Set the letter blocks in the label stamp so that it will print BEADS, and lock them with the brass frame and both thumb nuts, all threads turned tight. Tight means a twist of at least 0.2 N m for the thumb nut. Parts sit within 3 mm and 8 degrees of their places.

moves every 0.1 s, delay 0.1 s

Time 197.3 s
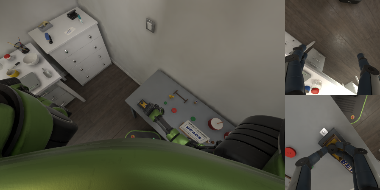C567 R535741302500600500401500485016t500481645i512516646m488513646e565654234 L324693303500600500492500400126t500575645i512426647m488426647e400636278

R501499499500496500500t500499500i500501500m500501500
R501498499500479501500t500498500i500502500m500502500
R501498499500458501500t500497500i500503500m500503500
R501498498500441501500t500497500i500504500m500504500
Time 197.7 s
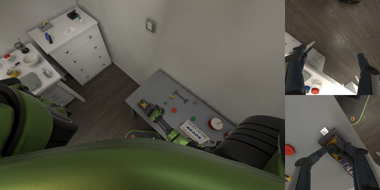C567 R535741302500600499404500473020t500479645i512518647m488514646e566654233 L324693303500600500492500400126t500575645i512426647m488426647e401635278

R501499498501432500500i500503500
R502499498501429500500t500499500i500503500m500505500
R502499499501429500500t500503500i500496500m500499501
R501499499501435500500t500505500i500495500m500497501
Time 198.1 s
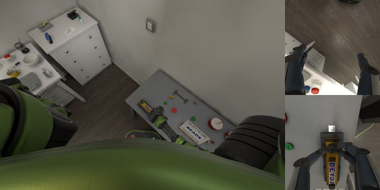C567 R535741302500600498446498416027t500476645i512521647m488519646e572653225 L324693303500600500492500400126t500575645i512426647m488426647e400636278

R501500500502443501500t500505500i500495500
R501500500502450501500t500501500i500499500m500500499
R501500501502465501500t500505498i500497499m500498499
R501499501502482501500t500510496i500494497m500495497
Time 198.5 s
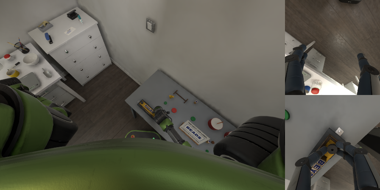C567 R535741302501600498506498400020t500479646i512517647m488516646e574650216 L324693303500600500492500400126t500575645i512426647m488426647e400635278

R501500500501504501500t500512495i500491496m500492497
R501500499501524501500i500490496
R501499499501539500500i500490497m500492498
R501499500501552500500
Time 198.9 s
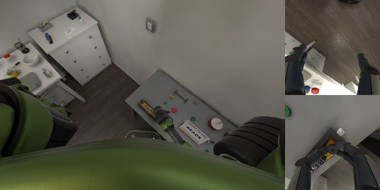C567 R535741302500600499502499400017t500481644i512516646m488515645e574650216 L324693303500600500492500400126t500575645i512426647m488426647e400635278

R501499500501562500500t500511496
R501499500501569499500i500492497
R501499500501572499500
R501499500501573498500
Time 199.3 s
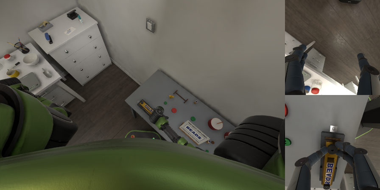C567 R535741302499600499440498420017t500481644i512515646m488514646e573652223 L324693303500600500492500400126t500575645i512426647m488426647e400635278

R500499500500571498500t500509497i500494498m500494498
R500499500500553498500t500504499i500498499m500498499
R501498500500528499500t500499500i500501500m500501500
R501498500500493499500t500498500i500502500m500502500
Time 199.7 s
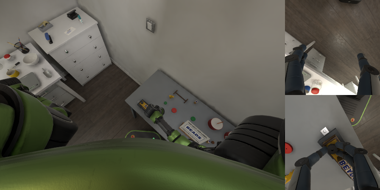C567 R535741302500600500403500477018t500480645i512516646m488514646e566654232 L324693303500600500492500400126t500575645i512426647m488426647e400635278

R500498500500463500500t500497500i500503500m500503500
R501498499500443500500
R502499498500433500500
R502499498500429500500t500501500i500503500m500504500
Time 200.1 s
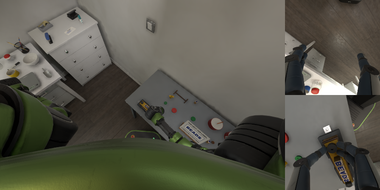C567 R535741302499600499418499443024t500477645i512519646m488517646e569654230 L324693303500600500492500400126t500575645i512426647m488426647e401636278

R502499499501429500500t500502501i500498501m500499501
R501499499501435500500t500503501i500496501m500497501
R501500499502443501500t500504500
R501500500502450501500t500501500i500499500m500500499
